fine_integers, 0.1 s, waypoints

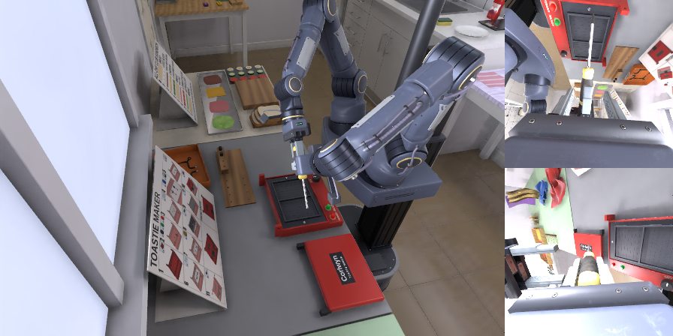R 393 194 1062, 0 71 -71, 0 -71 -71, 29. L 394 247 1103, 0 -71 -70, 100 0 0, 56. Base. Camera 662 840 1691, -14 -71 -69, -98 20 -1
39279,19431,106247,-23538,-44,-58,2917,39360,24740,110312,17557,17555,-7289,5614,0,0,0

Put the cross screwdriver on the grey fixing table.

39296,19517,106260,-23530,-54,-56,34,39321,24252,109811,17636,17628,-7278,5614,-7,-11,-4
